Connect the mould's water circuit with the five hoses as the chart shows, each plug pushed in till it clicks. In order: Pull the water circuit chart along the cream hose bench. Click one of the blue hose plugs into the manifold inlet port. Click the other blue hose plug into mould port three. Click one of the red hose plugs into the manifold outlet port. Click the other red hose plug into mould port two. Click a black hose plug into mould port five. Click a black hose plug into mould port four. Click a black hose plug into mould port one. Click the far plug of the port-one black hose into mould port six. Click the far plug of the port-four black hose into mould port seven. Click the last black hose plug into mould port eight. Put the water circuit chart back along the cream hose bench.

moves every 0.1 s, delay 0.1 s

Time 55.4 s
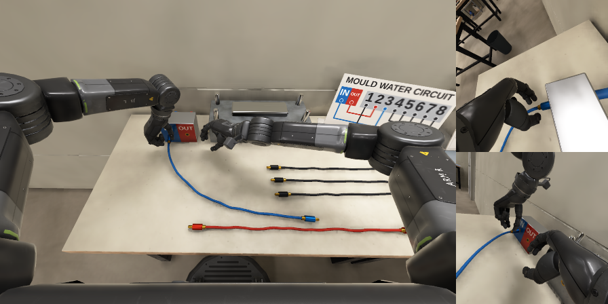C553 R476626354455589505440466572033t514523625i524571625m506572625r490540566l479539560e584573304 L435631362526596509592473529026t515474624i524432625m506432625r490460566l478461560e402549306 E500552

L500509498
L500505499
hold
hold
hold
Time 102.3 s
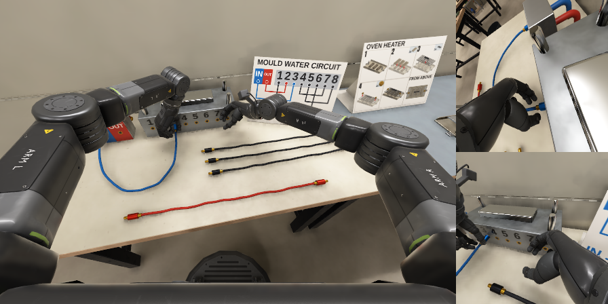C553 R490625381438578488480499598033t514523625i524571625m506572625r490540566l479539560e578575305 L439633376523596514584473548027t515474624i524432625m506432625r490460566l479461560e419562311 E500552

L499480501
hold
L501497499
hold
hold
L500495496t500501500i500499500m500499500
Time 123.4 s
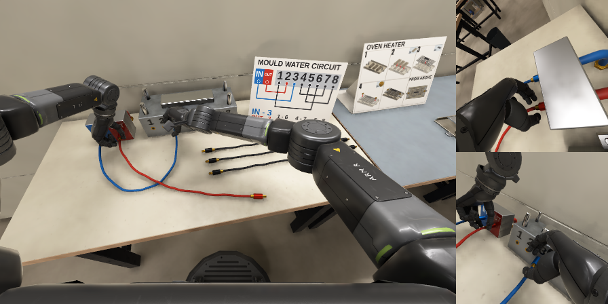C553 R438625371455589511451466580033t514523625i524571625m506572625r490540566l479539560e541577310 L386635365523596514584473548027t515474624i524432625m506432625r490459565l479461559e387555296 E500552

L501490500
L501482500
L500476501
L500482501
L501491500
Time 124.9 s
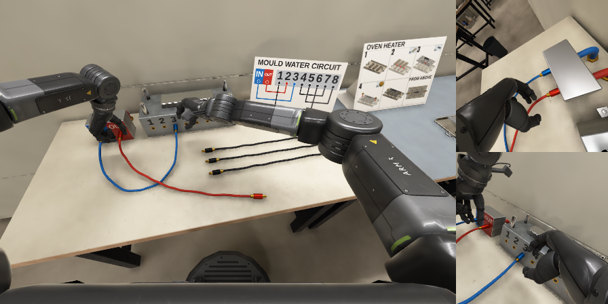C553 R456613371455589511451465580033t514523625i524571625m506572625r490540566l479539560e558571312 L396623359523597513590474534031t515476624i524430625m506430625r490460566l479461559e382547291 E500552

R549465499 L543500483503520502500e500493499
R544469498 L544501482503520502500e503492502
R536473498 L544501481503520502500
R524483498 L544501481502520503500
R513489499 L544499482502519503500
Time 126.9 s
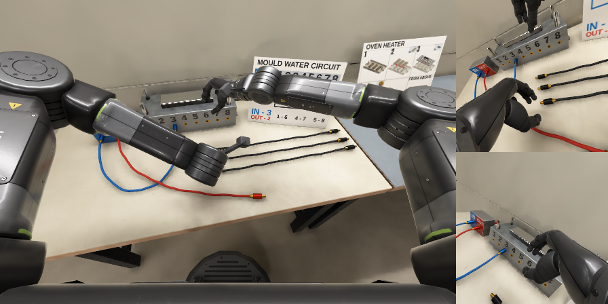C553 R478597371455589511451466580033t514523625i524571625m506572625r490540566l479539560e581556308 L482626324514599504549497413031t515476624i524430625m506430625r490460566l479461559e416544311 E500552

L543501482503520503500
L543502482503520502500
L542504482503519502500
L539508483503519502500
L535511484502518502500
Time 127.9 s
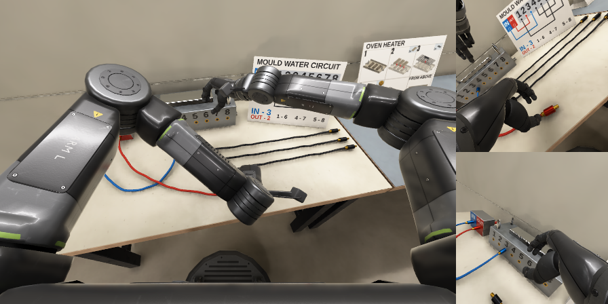C553 R478597371455589511451466580033t514523625i524571625m506572625r490540566l479539560e581556308 L514632311509599506498506400031t515476624i524430625m506430625r490460566l479461559e445551314 E500552

hold
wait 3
R497500499 L498499499
hold
hold
hold
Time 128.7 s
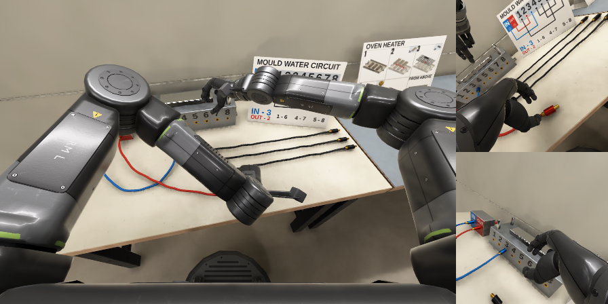C553 R478597371455589511451466580033t514523625i524571625m506572625r490540566l479539560e581557308 L514632311509599506499506400031t515476624i524430625m506430625r490460566l479461559e444551314 E500552

hold
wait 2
L503507499t500498500i500501500e499514500
L507516498t501491498i499505499m500503499r500500499l500500499e500529499
L510523498t500497500i500503500m500503500r500500501l500500501e503537497
L511523498t501489498i499506499m500505499r500500499l500500499e503536496
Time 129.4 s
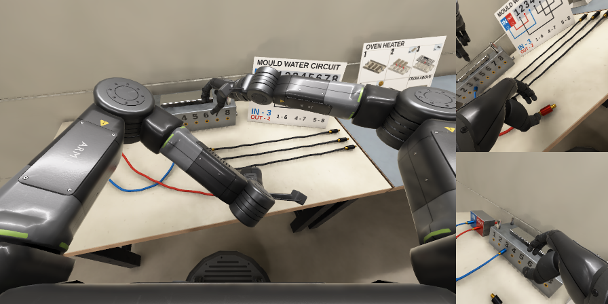C553 R478597371455589511451466580033t514523625i524571625m506572625r490540566l479539560e581557308 L516636311509599506499506400024t515471623i523433625m506431624r490460565l479461559e445557314 E500552

L507519498t500503501i501500500m500500501r500500501l500500501e500529496
L502514498t500497500i500502500m500502500r500500499l501500500e497522496
L499510498t499506501i501498501m500499501r500500501l500500501e496518496
L499509498e495515497
L499506499
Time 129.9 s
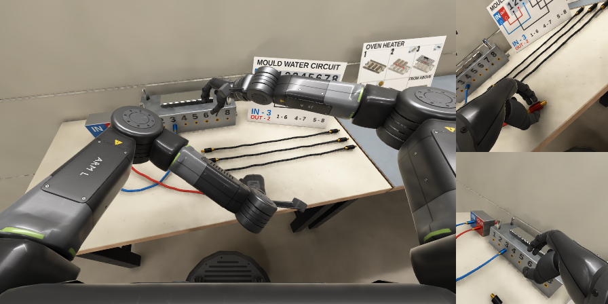C553 R478597371455589511451465580033t514523625i524571625m506572625r490540566l479539560e581557308 L518645310509599506499506400022t515471624i524435625m506434625r490460566l479461560e445571312 E500552

Li500499500
L499502500t500497501i500506500m500505500
hold
L499502500500500500500i500506500m500505500
Lt501495500i500504500m500505500
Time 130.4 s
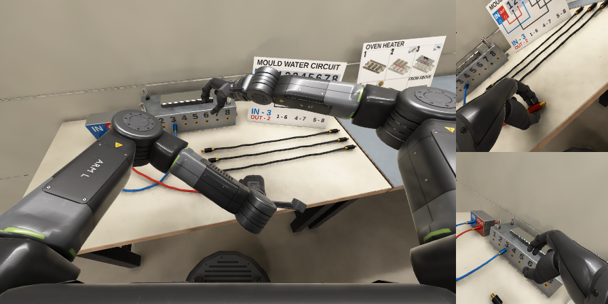C553 R478597371455589511451466580033t514523625i524571625m506572625r490540566l479539560e581557309 L518645311509599506498506400018t514471625i524439626m506437625r490460566l478461560e444573312 E500552

Lt501498500i500502500m500501500
Lt502482495i498508497m500506497r500500498l501500498
Lt504468487i497515494m499512493r500500497
Lt505465484i497516493m499514493l501500497
L498502500t505468486i497515494m499513494r500500497
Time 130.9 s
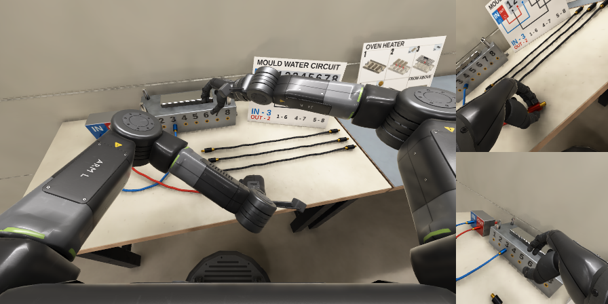C553 R478597371455589511451466580033t514523625i524571625m506572625r490540566l479539560e581557309 L519645311510599505498505400013t514468624i524441625m506440624r490460564l479461558e444573312 E500552

L498501500i497516494m499514494r500500497l501500497
L498498500t504470487m499513494r500500497
L498495500t504472488i498515494r500500497l500500498
L499489499t503474490i497514494m500512495r500500497l500500498
L499483499t503476491i497513495m500511495l500500498
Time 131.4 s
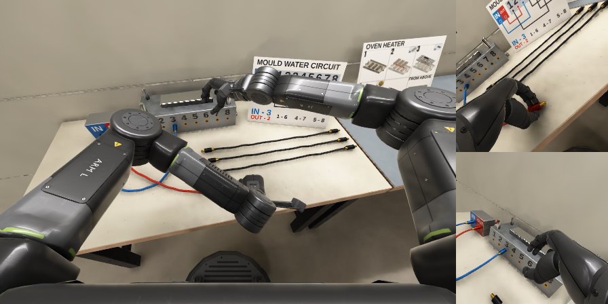C553 R478597371455589511451466580033t514523625i524571625m506572625r490540566l479539560e580557308 L518644311509599506498506400013t514468624i524441626m506440625r490460560l479461555e444572312 E500552

L498479499t503478492i498512496m499510496r500499497l500499498
L496476499l500499498
L496480499t503479493i498512496m499509496
L497489499t503480493i497511496r500499499l500499499
L499496499t502481494
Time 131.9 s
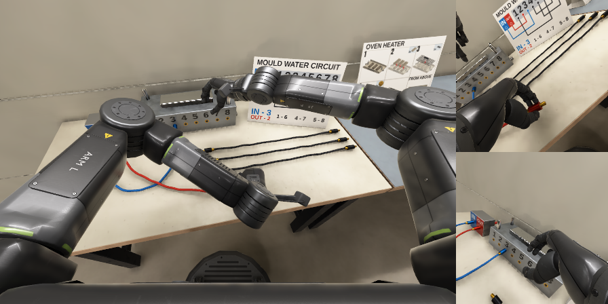C553 R478597371455589511451466580033t514523625i524571625m506572625r490540566l479539560e581557308 L517635311509599506499506400013t514468624i524441626m506440625r490459557l478459552e442566313 E500552

Lr500498499l500499499
Lt503480493
R499500499 L499499500
R499504500498502500500 L495499502499497499500
R500510502495503502500 L489498505499494499500t503478492i499512496m500510496r499499500
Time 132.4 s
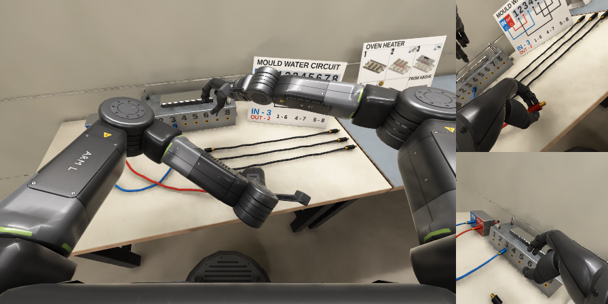C553 R478597371455589511451466580033t514523625i524571625m506572625r490540566l479539560e581557308 L517635311509599506499506400013t514468624i523441626m506440625r490457556l478458551e442566313 E500552

R500519505491506504500 L480498510498490498500t503477492
R500526508488508505500 L473497515497486496500
R500532509485509506500 L468496518497483495500
R501534510484510507500 L465496520497482496500t503479493i497511496
R501535509485510507500 L465496520496482496500t503480493i497510496m498509496
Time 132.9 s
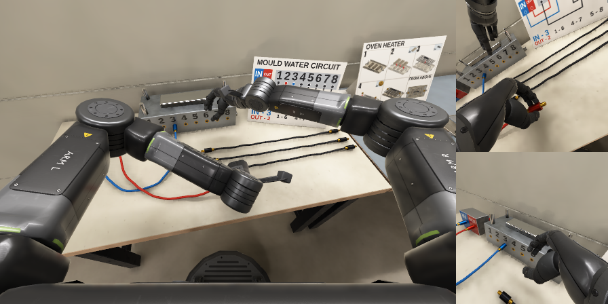C553 R478609375449586499464479591033t514523625i524571625m506572625r490540566l479539560e578563309 L506634318514599504521501402013t514468624i525441626m507440625r490457556l478458551e432566313 E500552

R501534508485510507500 L465496520496482496500
R502529508487509506500 L465496519496482496500t502481494m499508496
R502522506490507505500 L466496519497482496500t503480493m500509496
R501513504494504503500 L467496519497482496500t503478493i498512496
R500507501497502501500 L466495520497481496500t503477492
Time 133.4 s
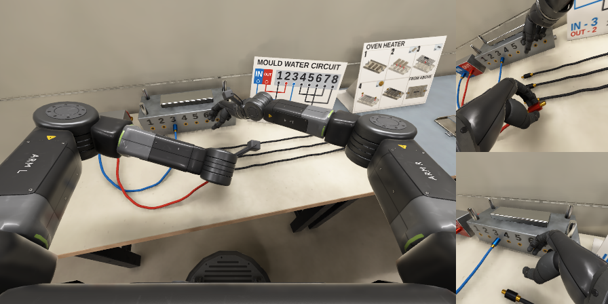C553 R479624379439578488479498598033t514523625i524571625m506572625r490540566l479539560e572572308 L489632328521598503550492414013t514469624i524441626m506440625r490457556l478458551e416566310 E500552

R500501499499501500500 L466495520496481496500
L466496520496481496500t502478492
L466497519496482496500t502479493i498511496
L466497518497482496500
L466496519497482496500
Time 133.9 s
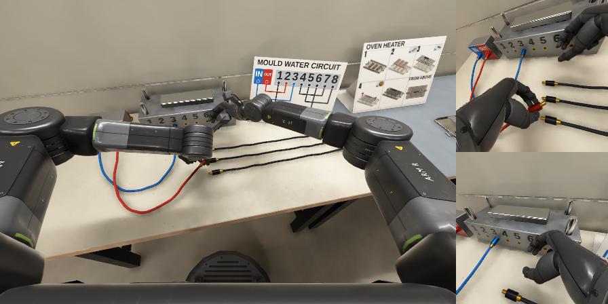C553 R479625379439578488480500598033t514523625i524571625m506572625r490540566l479539560e572573308 L472631338527596504574482435013t514468624i524441626m506440625r490457556l478458551e403565305 E500552

L467496519497482496500t502480493
L467496519496482495500m499508496
L467496519496482495500
L467496520496482496500
L467496519497482496500
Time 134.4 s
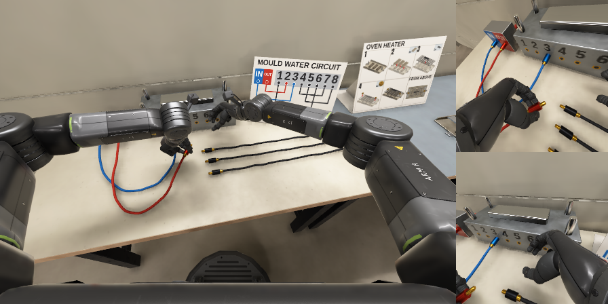C553 R479625379439578488480500598033t514523625i524571625m506572625r490540566l479539560e572573308 L455629349533594507589472463013t514468624i523441626m506440625r490457556l478458551e393564300 E500552

L467496519497482496500
L467496519496482496500
L467496519496482496500
L468496519497482496500
L471498518497483496500
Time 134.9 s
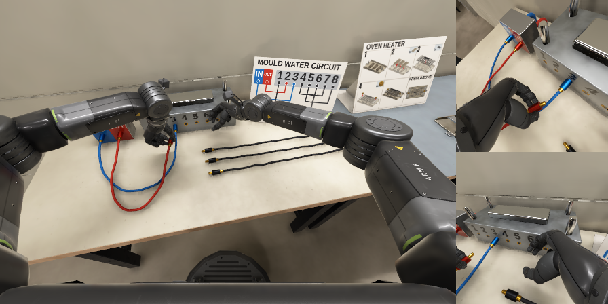C553 R479625379439578488480500598033t514523625i524571625m506572625r490540566l479539560e572573308 L438628359537592512593463495013t514468624i523441626m506440625r490457556l478458551e389563297 E500552

L475501518497486497500
L483507518498490498500
L490511518499493499500
L495513516500495499500
L497513515
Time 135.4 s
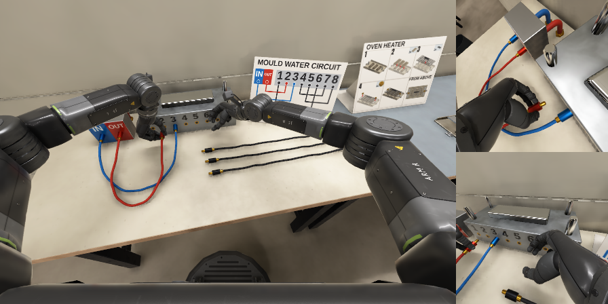C553 R479625379439578488480500598033t514523625i524571625m506572625r490540566l479539560e572573308 L428631369539591516590459515013t514468624i523441626m506440625r490457556l478458551e391565298 E500552

L499511511500498500500
L499507507
L500502503500499500500
L500500500
hold
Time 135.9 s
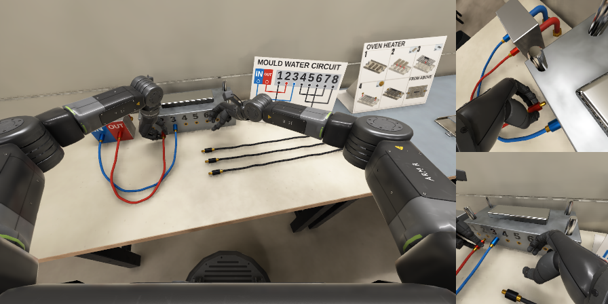C553 R479625379439578488480500598033t514523625i524571625m506572625r490540566l479539560e572573308 L427636374539591517589459518013t514468624i523441626m506440625r490457556l478458551e396567300 E500552

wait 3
L501498499
R502498499 L502497499
hold
L502498499
hold
hold
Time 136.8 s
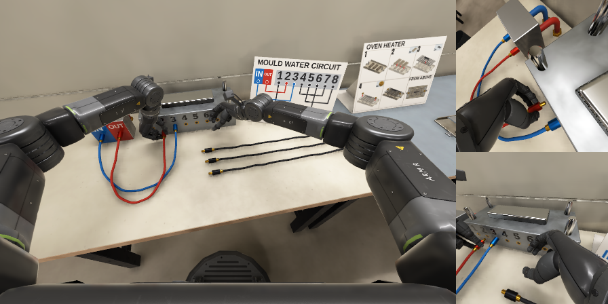C553 R479625379439578488480500598033t514523625i524571625m506572625r490540566l479539560e572573308 L428636374539591517589459518013t514468624i523441626m506440625r490457556l478458551e396567301 E500552

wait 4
L500498502
L499498505
L498498507
L498499507t502479493i498512496m500509496
L498498506
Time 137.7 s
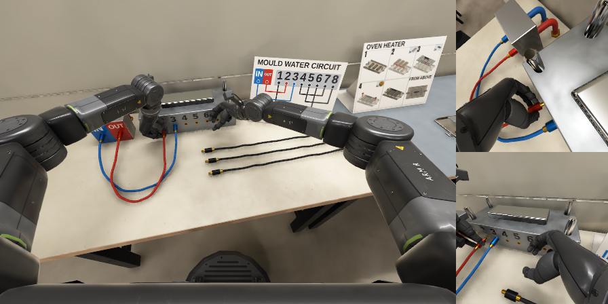C553 R479625379439578488480500598033t514523625i524571625m506572625r490540566l479539560e572573308 L427636376539591517589459518013t514468624i523441626m506440625r490457556l478458551e397567301 E500552

L499498504
L500498503
L500498503
Lt502481494i499511496
hold
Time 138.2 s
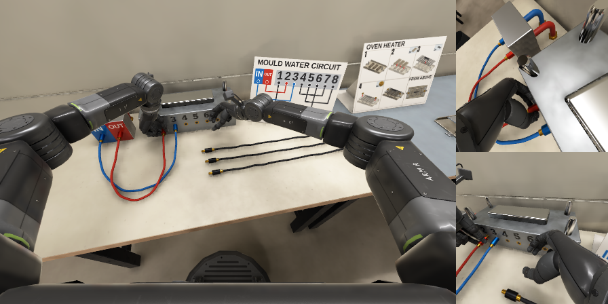C553 R479625379439578488480500598033t514523625i524571625m506572625r490540566l479539560e572573308 L426636378539591517589459518013t513468624i523441626m506440625r490457556l478458551e399567303 E500552

hold
L501497502
Lt503482494i498510496m499508497
L502496503
L502497504
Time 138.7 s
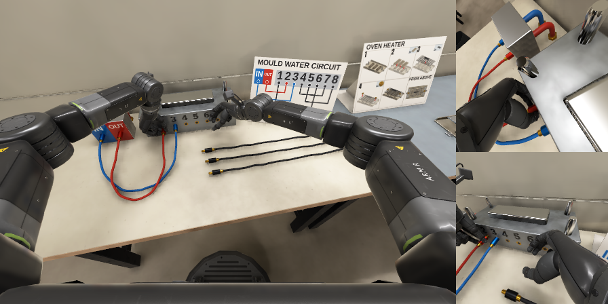C553 R479625379439578488480500598033t514523625i524571625m506572625r490540566l479539560e572573308 L426636379538591517589459518013t513469624i525441626m506440625r490457556l478458551e400567303 E500552

L501497505
L500497506t504480494i497511496m500509496
hold
L501497504
L501497502t508480494
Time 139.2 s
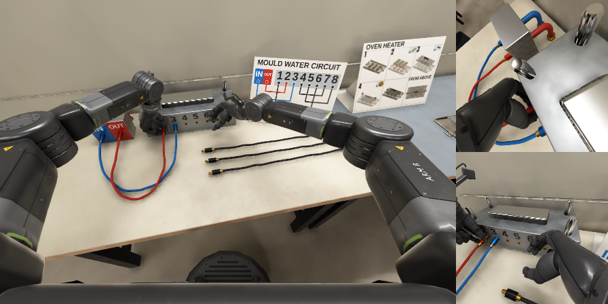C553 R479625379439578488480500598033t514523625i524571625m506572625r490540566l479539560e572573309 L426635380538591516589459518013t510468624i524441626m506440625r490457556l478458551e402567304 E500552

L501497500
Lt508481494
hold
hold
Lt504491497i499506498m500504498
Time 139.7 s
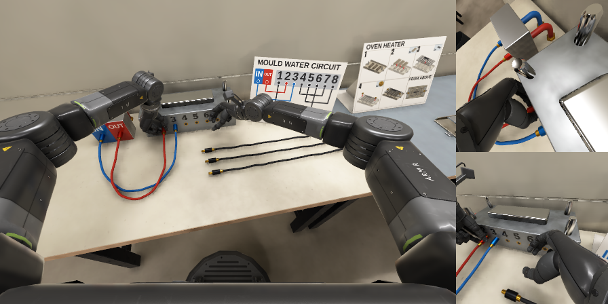C553 R479625379439578488480500598033t514523625i524571625m506572625r490540566l479539560e572573309 L426635380538591516589459518013t511468624i523441626m506440625r490457556l478458551e401567304 E500552

Lt499500500i500501500m500500501
Lt500501500i500499500m500499500
Lt500501500i500498500m500498500
Lt501501500i500498500m500498500
Lt500502500i500498500m500497500
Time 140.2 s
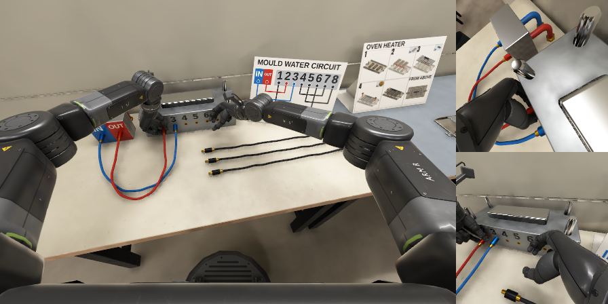C553 R479625379439578488480500598033t514523625i524571625m506572625r490540566l479539560e572573308 L426635380539591517589459518017t511471625i523439626m506438626r490457556l478458551e401567304 E500552

Lt500502500i500498500
Lt500501500m500500499
L501499497499499500500t501503500i500494500m500497500r500501502l500501501
L502499495498496501500t502502500i500494499r500502503l500501504
L504498492497492503500t503502500i500496499r500502507l501502506
L505498488495488505500t503500500i500499500r500501504l500500504
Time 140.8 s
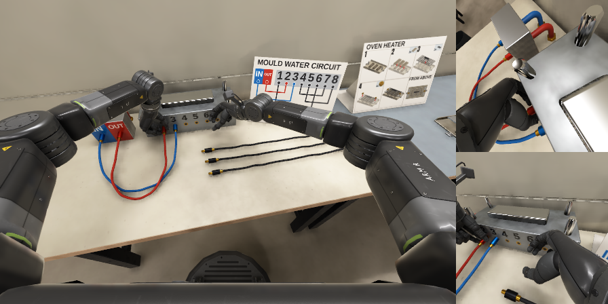C553 R479625379439578488480500598033t514523625i524571625m506572625r490540566l479539560e572573308 L427635380538591517589459520026t512474624i523433626m506434625r490458558l478459552e402567304 E500552

L506498485494485506500i500501500l500500502
L506499484493484507500r500500502l500500502
L505498487494487506500
L503498492496492503500r500500502
L501498496498496501500r500500502l501500501
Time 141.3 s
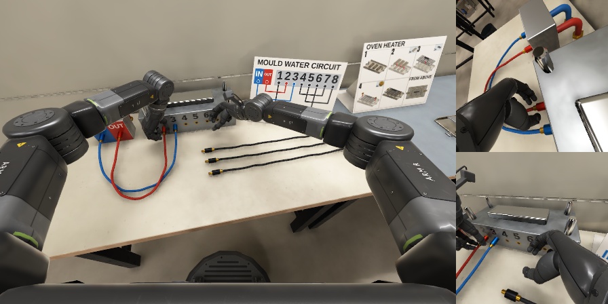C553 R479625379439578488480500598033t514523625i524571625m506572625r490540566l479539560e572573308 L428635373525596515585471544026t515474624i523432625m506433626r490459563l478460557e407567306 E500552

Ll501500501
hold
Lr500501501l500501501
Lt500495500i500504500m501505500
hold
Lt500495500i500504500m500506500
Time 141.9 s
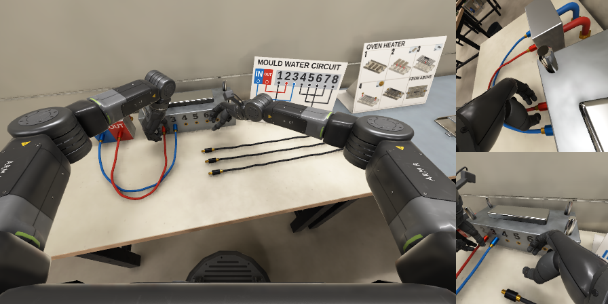C553 R479625379439578488480500598033t514523625i524571625m506572625r490540566l479539560e572573308 L428635373524596514584473548025t515473624i523433625m506434626r490460566l478461559e408567307 E500552

Lt500495500i500504500m500506500
Lt500495500i500504500m500506500
Lt500495500i500504500m500506500
Lt500500499i500504500m500507499
Lt500501499i500504500m500507499
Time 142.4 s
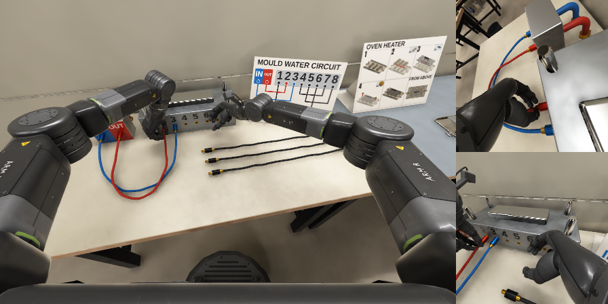C553 R479625379439578488480500598033t514523625i524571625m506572625r490540566l479539560e572573308 L428635373524596514584473548011t515467625i523440625m507442626r490460566l478461559e408567307 E500552

Li500505500m500508498
Li500505500m499502499
Li500505500
Lt500499500i500505500
Li500502500m500503499
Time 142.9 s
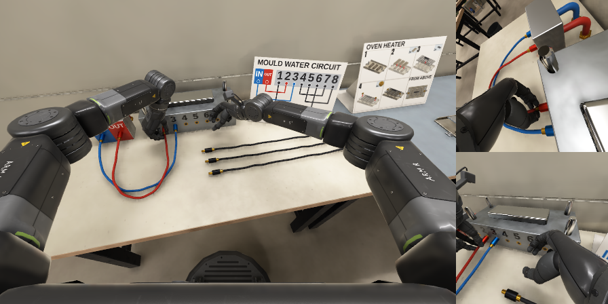C553 R479625379439578488480500598033t514523625i524571625m506572625r490540566l479539560e572573308 L428635373524596514584473548009t515469624i524446626m506444627r490460566l478461559e408567307 E500552

Lt502483495i498508496m500511495r500500499l501500499
Lt504468486i496516492m499519490r500500497l501499497
Lt506458478i494521489m498523486
Lr500500497
L501498503i493519490r500500497l501500498
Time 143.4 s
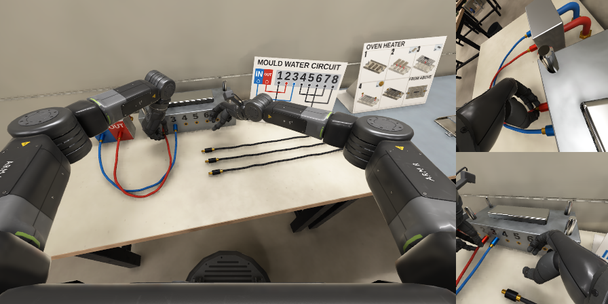C553 R479625379439578488480500598033t514523625i524571625m506572625r490540566l479539560e572573309 L428635372523596514584473548004t514466624i526449625m506447626r490460563l479460557e408567307 E500552

L500498505t505462481i494518491m499521488l501500498
L500498507t505467485i495517493m499519490r500500497l500500498
L499498508t504472488i497515494m499517491r500499497l500500498
L498497509t503476491i498513495m500515492r500499498l500499498
L497498509t503482494i498511496m499513494r500498499l500499499
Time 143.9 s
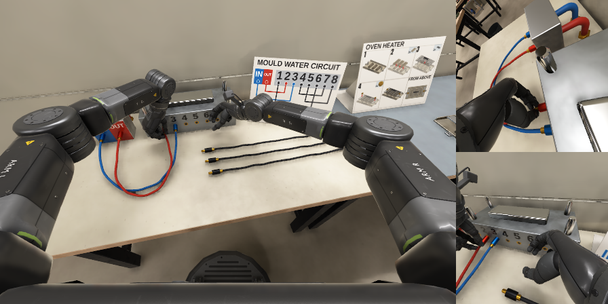C553 R479625380439578488480499598033t514523625i524571625m506572625r490540566l479539560e572573309 L428635374524596513584473548003t514465624i523448626m506446627r490460559l479460554e410567309 E500552

L497499510502499500500t502487496i499508497m501511495r500499501l500500501
L498501508
L499502506t503485496i499508497r500501502l500500502
L500502507t503484495i498509497m499512494
L502502507t503482495m498513494
